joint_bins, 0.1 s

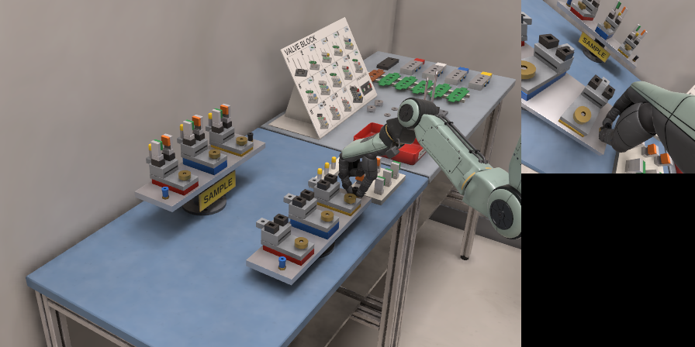R joints 47 1 104 20 -73 -33, 467 -288 935, 0 0 -100, 97 -24 0, 0, tips 20 44 148, 22 70 150, 8 54 76, -13 52 67. Torso joints 806. Base. Camera 228 1074 1763, 29 -82 -50, -94 -34 0

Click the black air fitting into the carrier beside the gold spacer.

128 128 128 128 128 128 1 128 128 128 128 128 128 128 128 128 128 128 128 128 128 128 128
